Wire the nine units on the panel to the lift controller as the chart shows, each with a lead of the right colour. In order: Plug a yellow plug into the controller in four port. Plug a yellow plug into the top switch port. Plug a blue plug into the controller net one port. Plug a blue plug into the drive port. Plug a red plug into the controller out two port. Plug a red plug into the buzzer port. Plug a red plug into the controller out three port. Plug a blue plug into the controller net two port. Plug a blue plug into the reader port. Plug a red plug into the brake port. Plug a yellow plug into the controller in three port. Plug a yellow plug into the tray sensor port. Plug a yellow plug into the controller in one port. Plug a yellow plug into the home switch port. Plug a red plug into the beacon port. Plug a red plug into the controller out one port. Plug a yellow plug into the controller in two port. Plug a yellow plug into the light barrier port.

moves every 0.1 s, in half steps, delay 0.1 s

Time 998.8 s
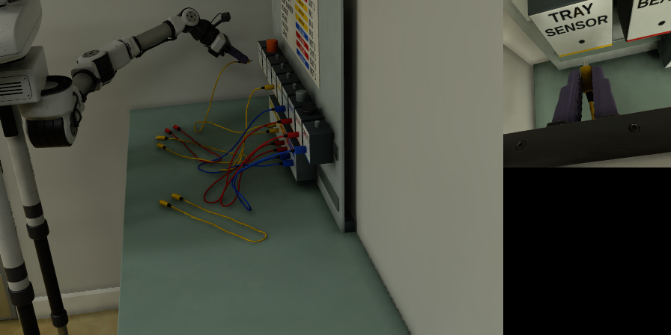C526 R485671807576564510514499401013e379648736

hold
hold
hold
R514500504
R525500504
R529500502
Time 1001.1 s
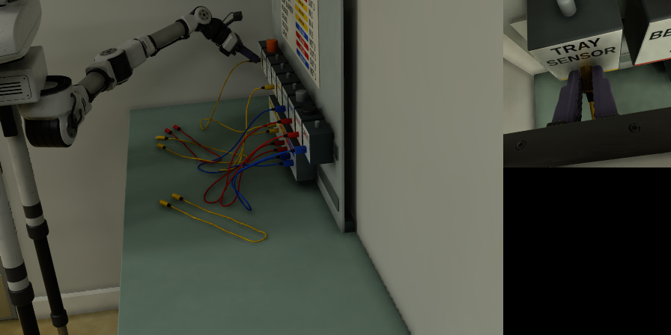C526 R493671808575565510514500401013e391647734

hold
hold
hold
hold
R499500498
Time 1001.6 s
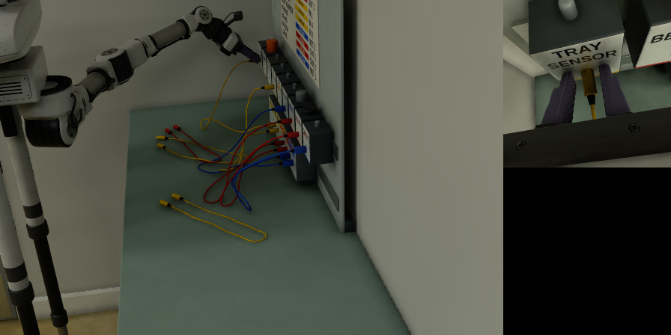C526 R493671808576565510514500401028e391647734

R485492497
R460482495
R433468492500498500500
R430468486499492503500
R443478484498484505500e415466504
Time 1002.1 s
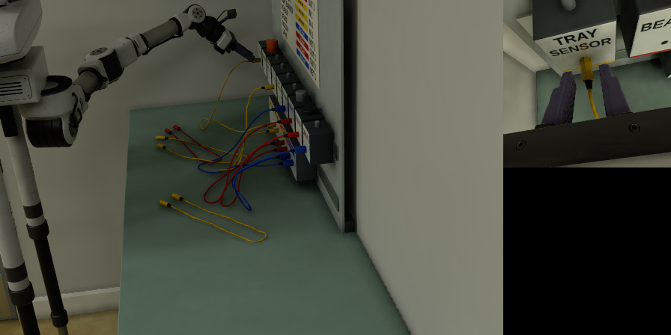C526 R483665806575565513516500401028e375644737

R459492480497474511500
R463500475494462515500
R461504467492450518500
R450510459489438522500e466410473
R442512454485428522500e480432477
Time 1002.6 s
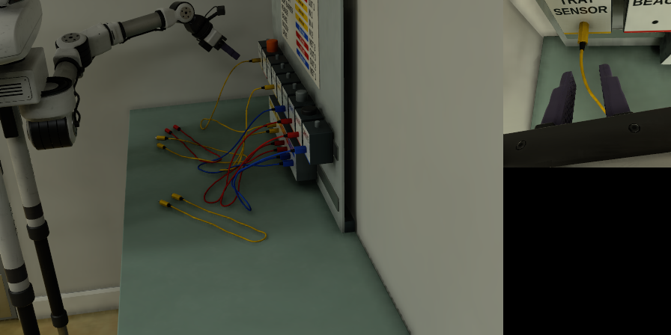C526 R473665800560573531546500411028e361627733

R437514453481422520500e489468488
R435518454483418514500e496500500
R432522453485414511500e501516506
R431526451488414507500e502522508
R433530450491414505500e506516506
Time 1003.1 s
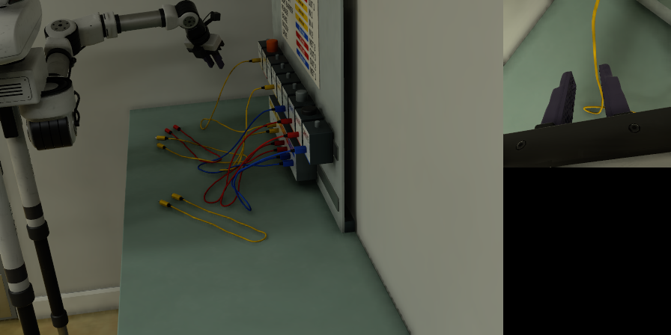C526 R457670788521585549592500462028e359625732

R432532449497414502500
R430534450503414501500
R429536451511416503500
R432542449515416506500
R436546447518416511500
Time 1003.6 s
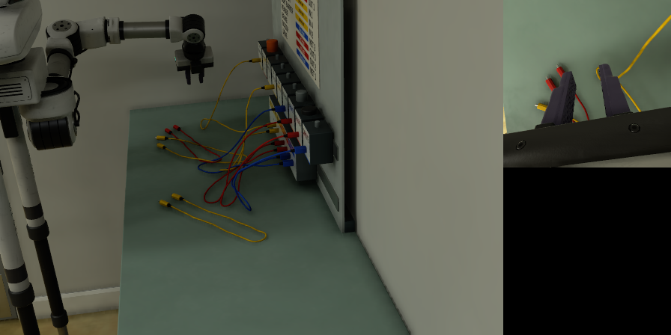C526 R439678775482583552594499534028e362623731

R437548446518416515500e556500501
R441548448517422518500
R447544454515432519500e553506500
R457542460511444519500e549506498
R468540468507456517500e545506498
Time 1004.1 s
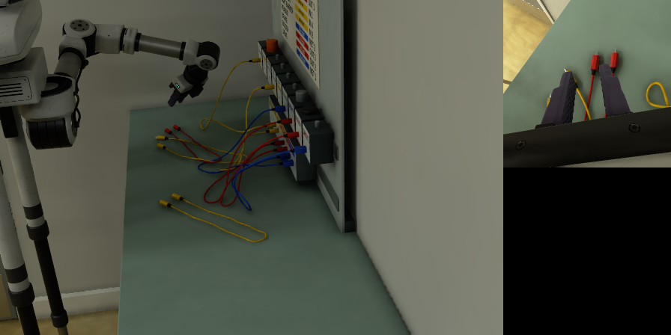C526 R424690763440570539553499585028e374624732

R479546475504468511500e537506497
R489554485501480506500e531514501
R496554493502490503500
R498546497
R499532498500500500500
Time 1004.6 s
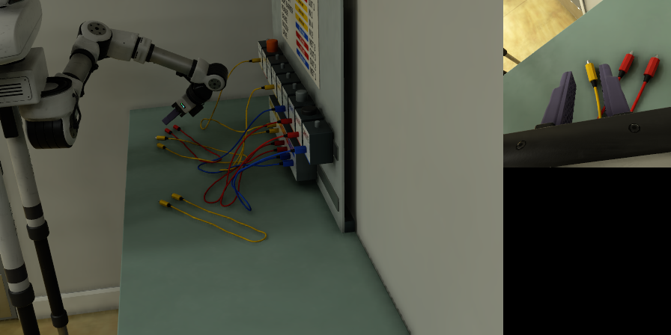C526 R420702758428564527535499594028e381629732

hold
hold
hold
R488508507500494500500
R475520512500490500500
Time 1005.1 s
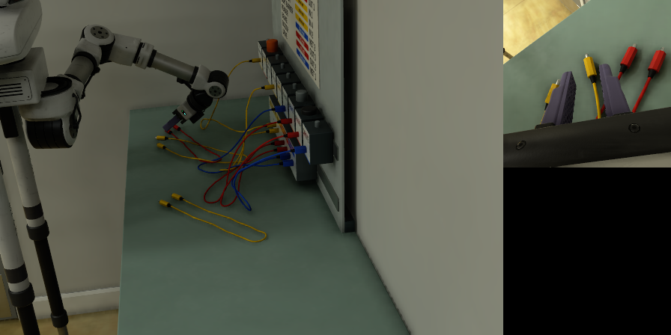C526 R419705758428564526534500594028e381630733

R467530514500488500500
R469534510500490500500
R478536506500492500500
R487532501
R494522501
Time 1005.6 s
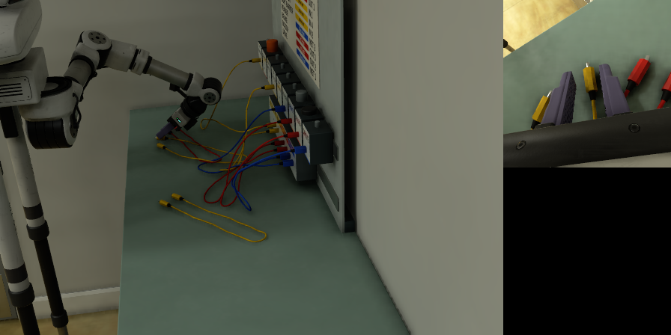C526 R413714760426564520526500597028e378635734

R497514502500500500472
R499508503
hold
R501506502
hold
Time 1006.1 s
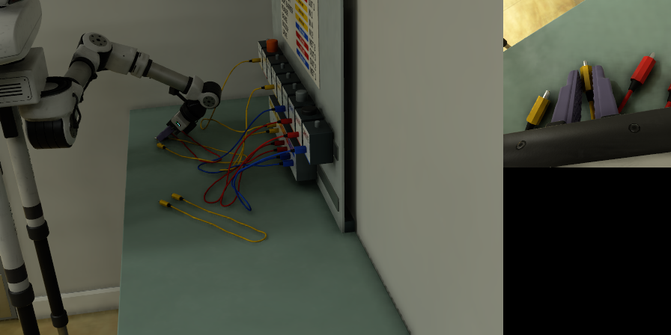C526 R412715760426564520526500597013e378635735

hold
R501504502
R501498502
R501486502
R501462502
R502442499
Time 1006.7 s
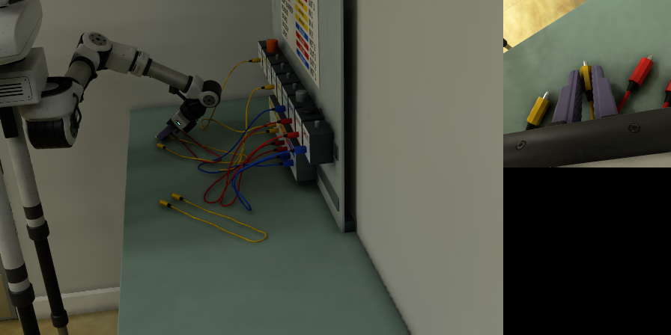C526 R413712761426564520526500597013e377633734

R503434501
R504440503
R502462503
hold
hold
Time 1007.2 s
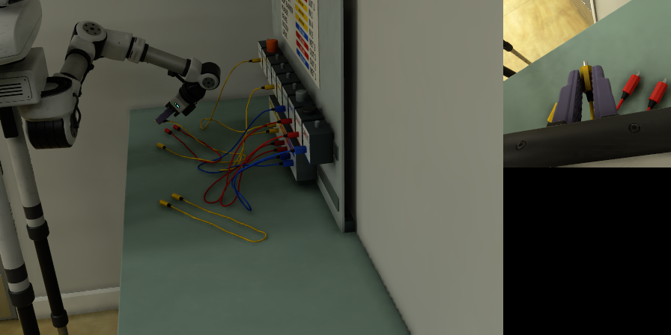C526 R413700761426564520526500597013e376626732

hold
R500490500
R500482500
R502478499499504498500
R506482499498508497500
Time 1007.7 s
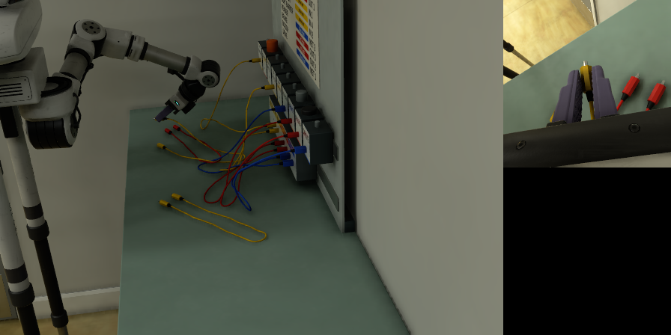C526 R413698761426564521527500596013e375625732

R516488500498518492500
R526494501496530489500
R538496502492544486500e475496500
R548494503489556481500e461504504
R561494502486568478500e455508505
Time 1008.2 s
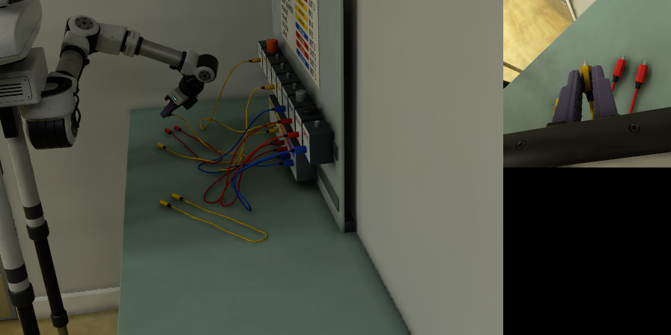C526 R422695762446575540559500580013e370623731

R572492501482578480500e454500500
R577496498481586486500e455512505
R577498498481588487500e453534510
R580498499484588493500e462534510
R581496498489588497500e476526507
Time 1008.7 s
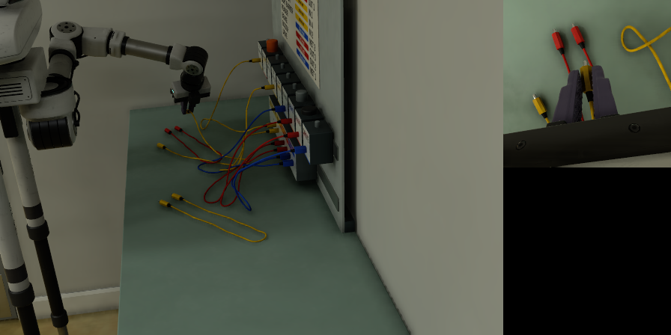C526 R440694761486585551597500525013e359627733

R584496499495590498500e481516504
R582498500501590497500
R581496501507590496500
R581494498512588493500
R581494498516588488500
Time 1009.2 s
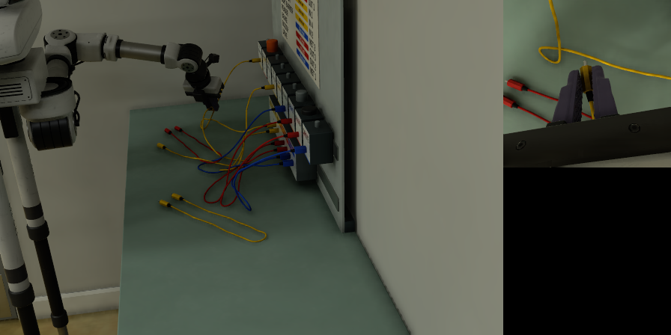C526 R463693761532583546582500443013e355632734

R580496499516588484500
R572496498516584480500
R566496495514576476500
R554498497510562476500
R546502500504550479500
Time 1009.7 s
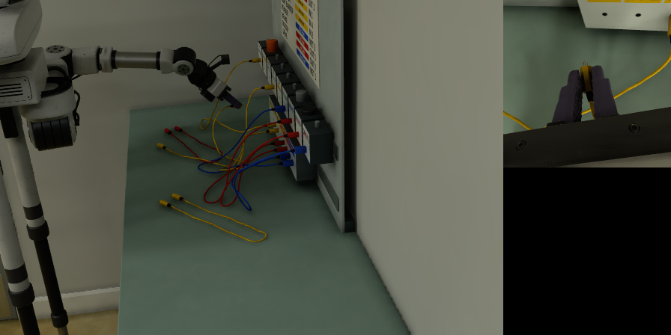C526 R479691760567570524534500406013e350645735

R542512502503538485500
R542520502501526490500
R545532502502514495500
R545540502
R538536502
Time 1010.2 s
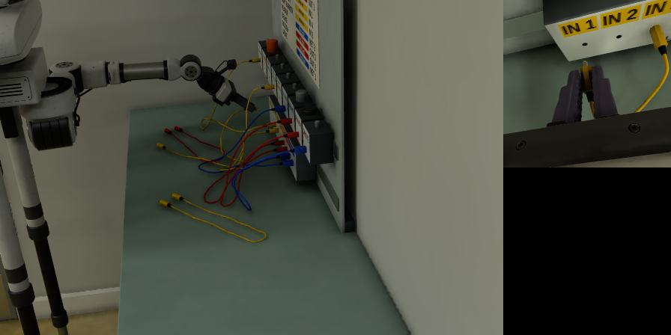C526 R491698761576564510514500401013e357656737

R523526501
R510514501
hold
hold
hold
R506498503
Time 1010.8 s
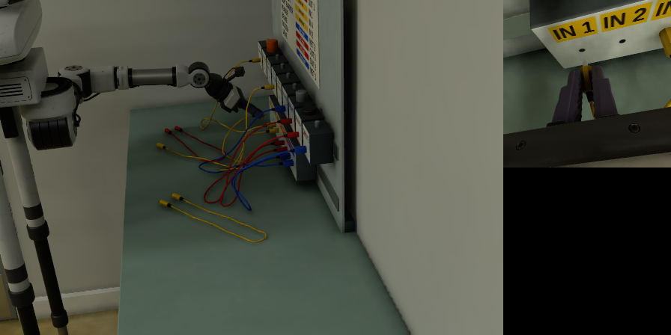C526 R493701761576564511514500401013e360658737

R514496504
R516496505
R515496503
R514498501
R514498501
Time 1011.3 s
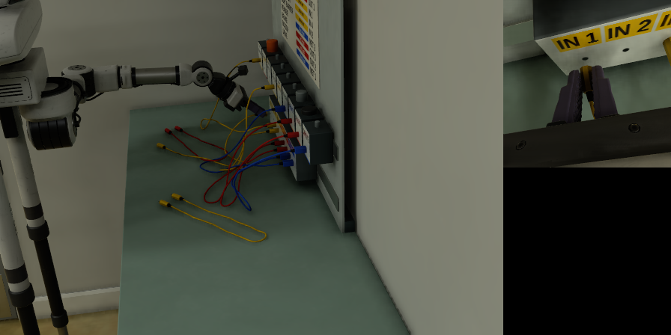C526 R497700762576564511514500401013e364658737

R515500503
R515500503
R518498504
R521498504
R519498505
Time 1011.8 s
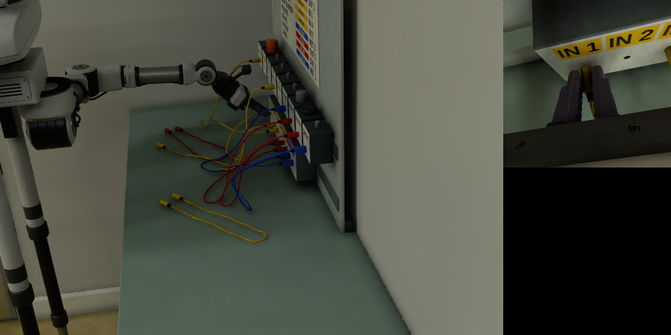C526 R499700762575565510514500401013e367658738

R514498504
R508498502
R504498503
hold
R504498503
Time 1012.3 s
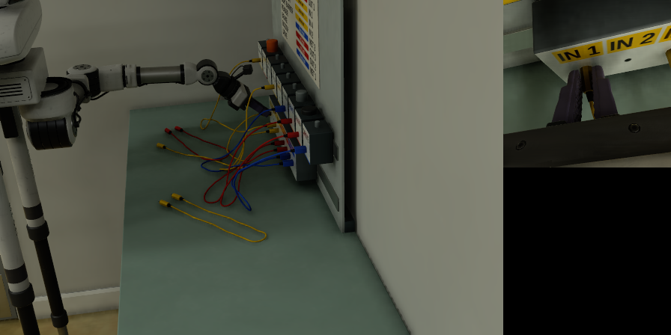C526 R499700762575565510514500401013e366658738

hold
hold
R504498503501500497515
hold
hold
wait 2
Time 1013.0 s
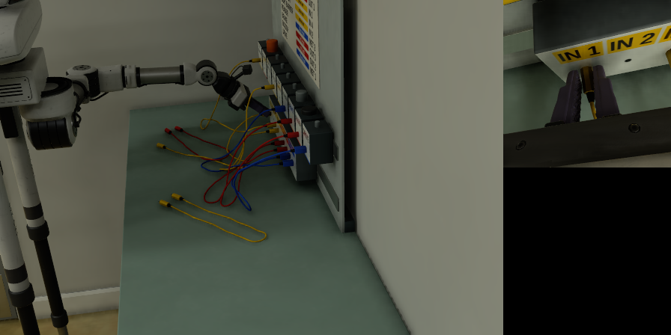C526 R499700763576564510514500401028e366658738

hold
R493494499
R480484497
R465470495
R448458493500498500500
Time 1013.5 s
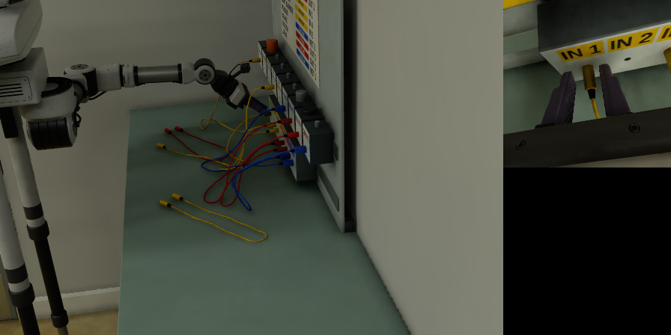C526 R494696762576564511514500401028e362657737

R441460489498488501500
R445474487498476501500
R446492482501462502500e454464491
R438500480501446502500e457486492
R424504479500432500500
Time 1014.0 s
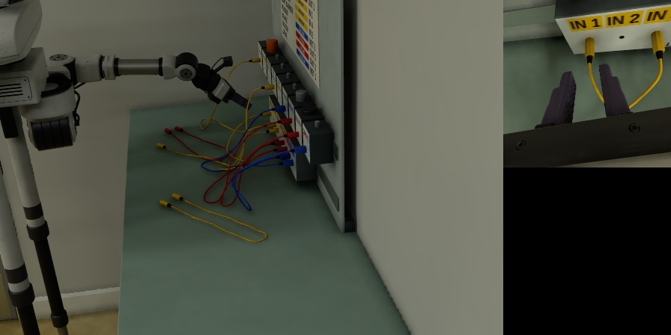C526 R481692758570565530539501408028e349649736

R412502478499418498500
R404500476499410498500
R401500475500408500500
R398504474500408500500e552492507
R400506473499406503500e564458508
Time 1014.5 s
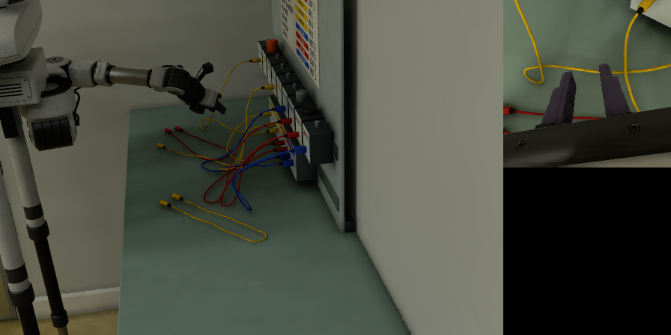C526 R454692751527564572594499467028e351650736

R399506472499406503500e575422499
R400506469499406503500e579404490
R402506468499408503500e570400481
R406506468499412503500e561404475
R414508470499420503500e545430477
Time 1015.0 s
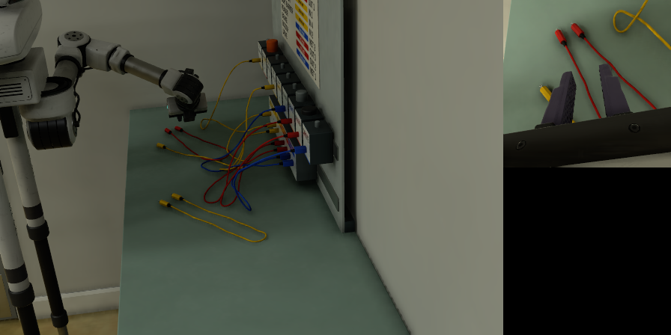C526 R430694743468564570591498542028e367628733

R431514475497434504500e528470489
R449528483497452502500e519486494
R469544490498470501500e520500498
R483548494498484501500e518516504
R493544495e513524507
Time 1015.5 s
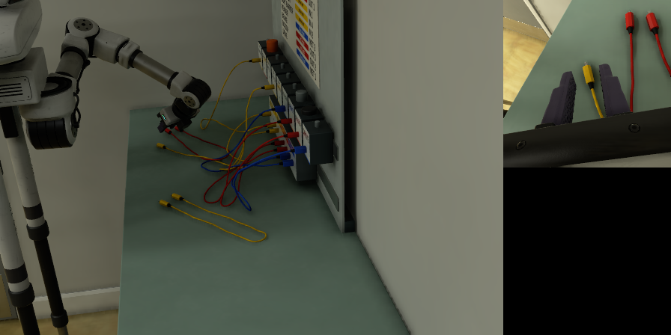C526 R420701740448564557574499568028e373625732

R499528498
R502514499500500500500
hold
hold
hold
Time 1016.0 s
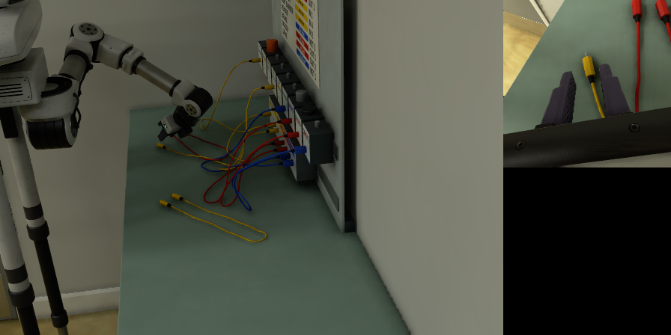C526 R420705740448564556573500568028e374627732

R489508513500496500500
R480518522500494500500
R476530527500494500500
R480534521500496500500
R484534516
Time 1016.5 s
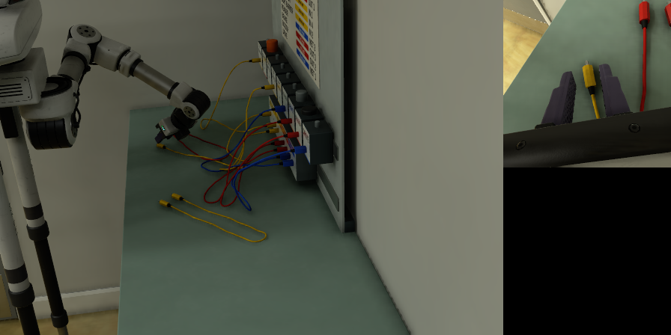C526 R416710745445564554570500571028e371630733

R490530510500498500500
R494522506
R500514500499500498472
R502508499
hold
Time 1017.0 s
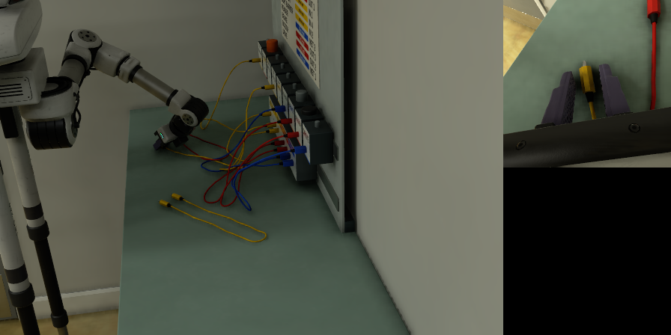C526 R414715746445564554570500572028e371632734

hold
hold
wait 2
R500498500
R498486501
R499462503
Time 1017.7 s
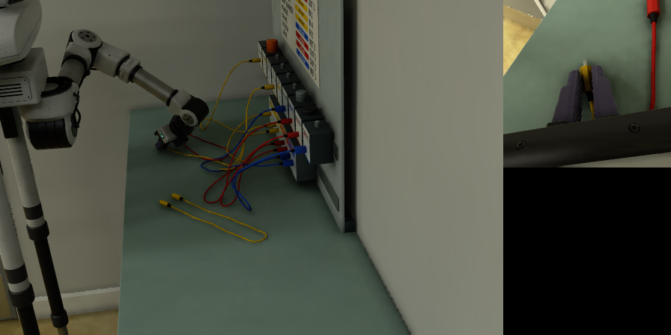C526 R415714746445564554570500572013e371632734

R499442503
R499434503
R499442503
R500464500
R500486500
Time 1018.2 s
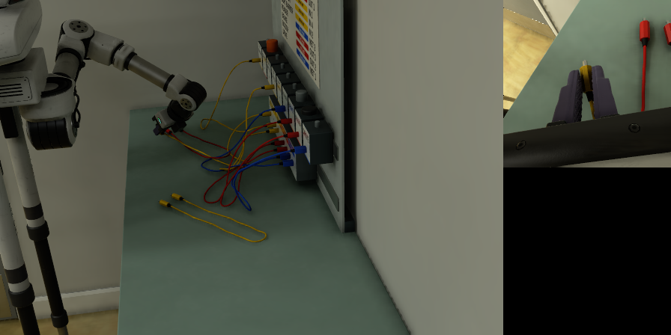C526 R414701746446565553570500572013e367623731

hold
hold
R500490500e495506503
R499480498e486506503
R503474498499504498500e484500500
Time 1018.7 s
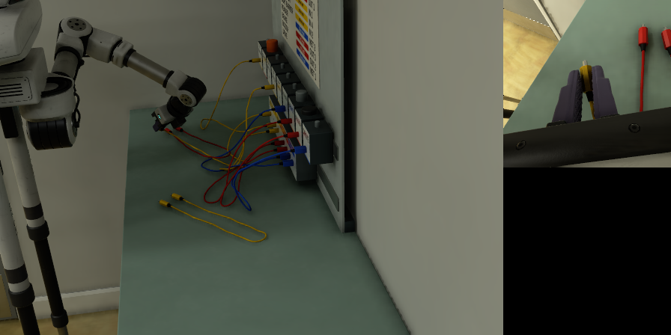C526 R414699746446565553570500572013e366623732

R512472500496512497500e479500500
R525468504492524493500e473494497
R537466509487536489500e463494496
R553460512481548487500e453494494
R565454514477560488500e449512499
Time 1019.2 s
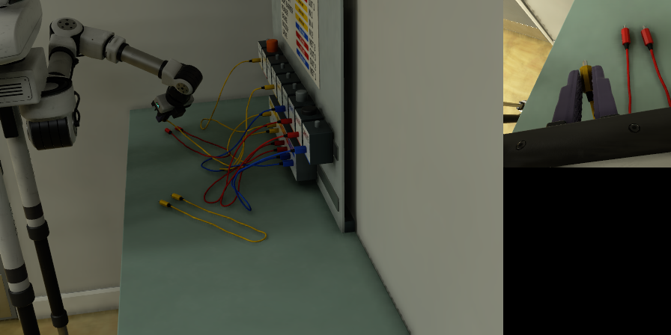C526 R422690748464573558585500552013e358622731

R575452515474572490500e447518500
R581452517473578492500e454520500
R585450516477580497500e469512499
R589450516483582498500
R589456516492582498500
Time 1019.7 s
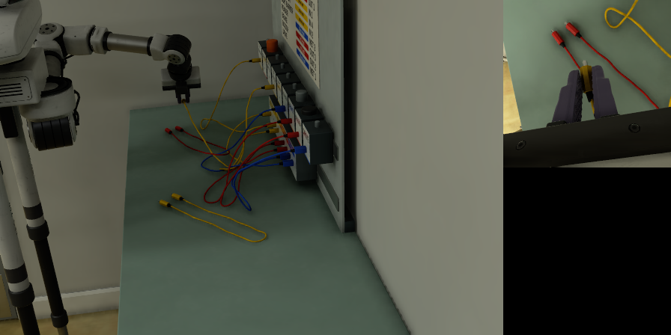C526 R443678752505586551599501488013e349626731

R587464516499582498500
R587470516507582496500
R587474516511582491500
R584478515514582485500
R581482514515580478500
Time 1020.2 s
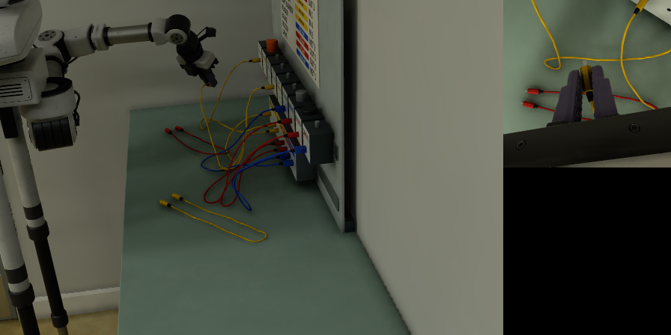C526 R462670755539583540572500430013e350634733

R574488513515572473500
R565492514512564473500
R560498512510552476500
R561504511505540481500
R565512509502526487500
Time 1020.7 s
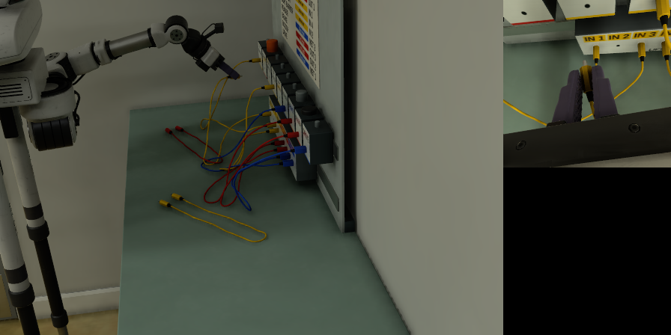C526 R481668759573567515520500402013e352652736

R565516509501514493500
R552514507501506497500
R534508504
R517504502
hold
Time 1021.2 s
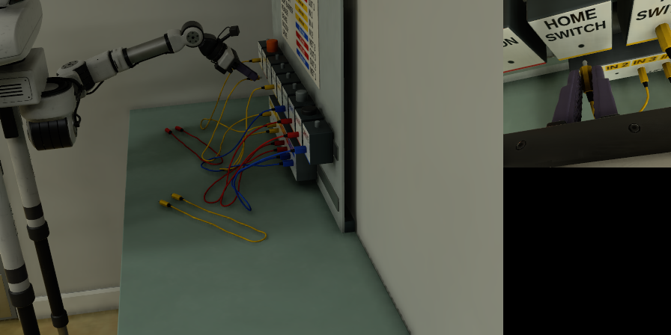C526 R492670761576565510514500401013e362655737

hold
hold
R509500504
R518502508
R521504509
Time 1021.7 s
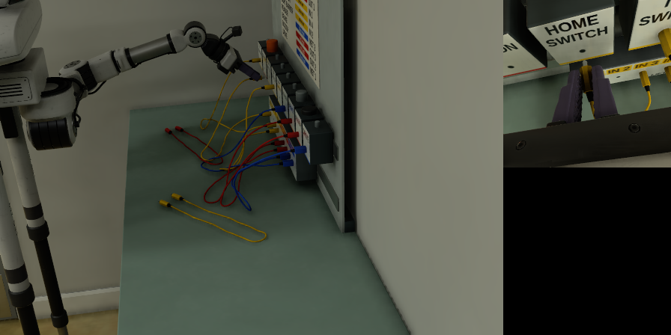C526 R494671762576565510514500401013e364655738

R517502506
R514500504
R514500504
R518502504
R523502503
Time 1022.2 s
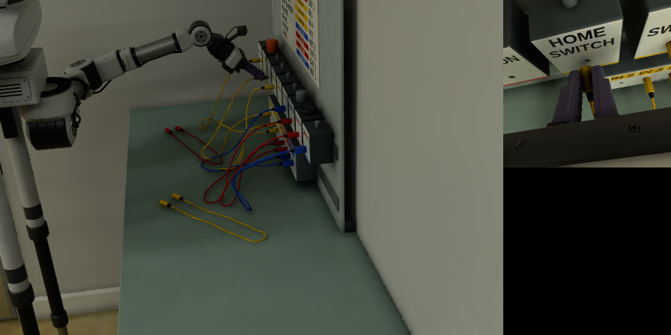C526 R498671762575565509513499401013e368655738

R523504508
R522502506
hold
hold
R513502507
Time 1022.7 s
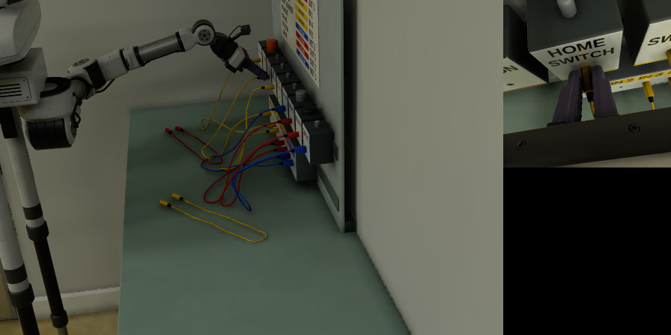C526 R499671762575566509513499401013e370654737

R507502505
hold
R507502505
hold
hold
R507502505501498497515
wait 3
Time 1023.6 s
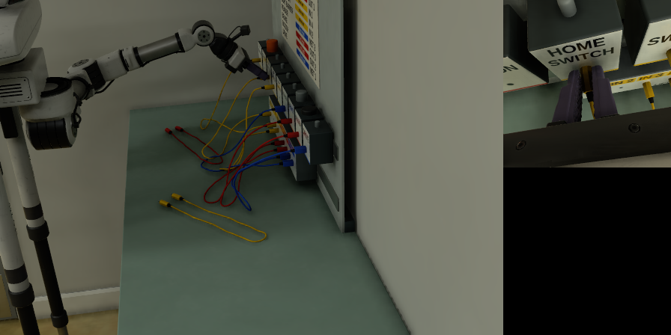C526 R499671763575565510514499401021e369654737

hold
hold
R495498498
R479492496
R455480493
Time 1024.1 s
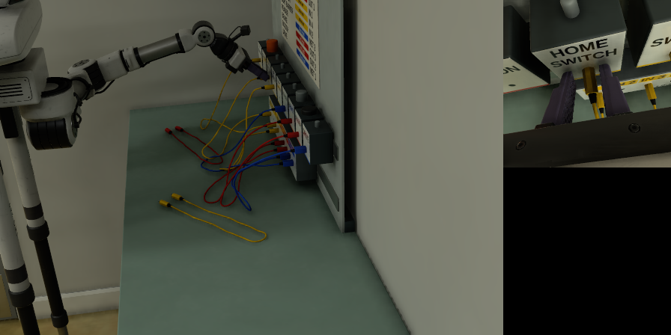C526 R497670762576565511514500401028e368654738

R432470493500498500500
R426472495500490504500
R436484500498478513500
R446496505495464519500
R445506513490448526500
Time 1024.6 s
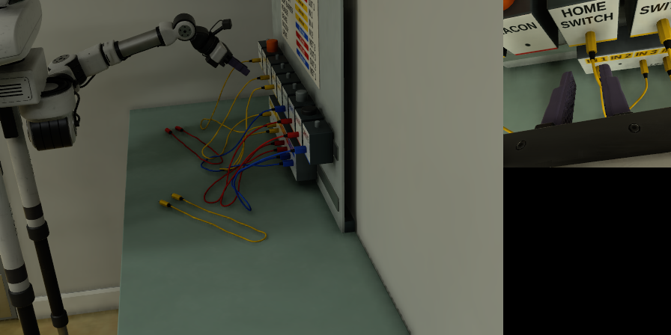C526 R481665762566571523533500405028e355647736

R438510516486434528500
R427514518483422528500
R422520516483416523500
R422526516484412516500
R423534518491412508500
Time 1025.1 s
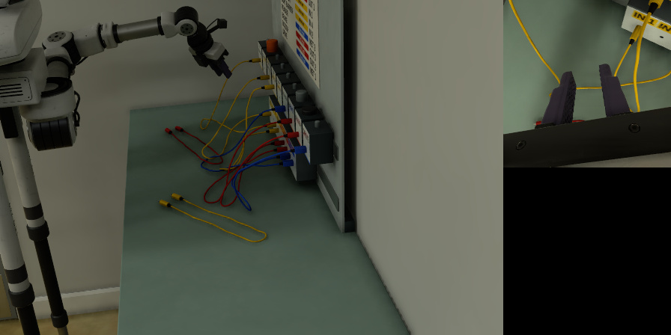C526 R464670766530585543582499443028e357630733

R424540520498412501500
R424548520509412500500
R422552516518412499500
R423558514526416501500
R424564511531420506500
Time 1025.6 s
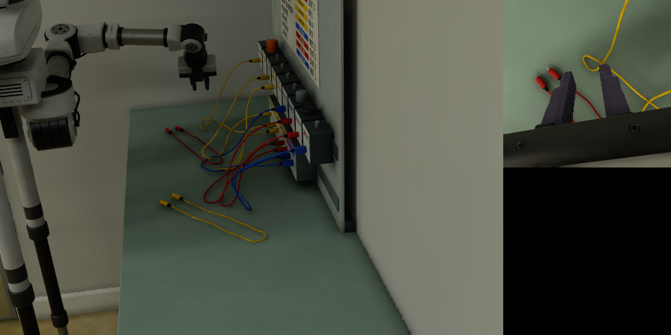C526 R444682770490580559599500516028e359626732

R433566508531428510500
R446564505526440513500
R462564505518458511500
R480568505511474508500e541528507
R490562503505486504500e533514502
